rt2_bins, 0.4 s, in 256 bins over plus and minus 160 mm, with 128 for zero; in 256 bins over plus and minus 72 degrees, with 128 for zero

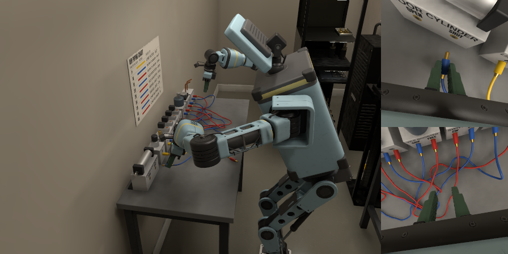R 499 -431 187, 17 0 -98, 1 -100 0, 28. L 554 201 65, 40 11 -91, 25 -97 -1, 13. Base. Camera 148 1340 916, 22 -85 -48, -97 -23 -4

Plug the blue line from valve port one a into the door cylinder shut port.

0 128 128 128 128 128 128 189 139 129 116 128 128 108 255 128 128 128
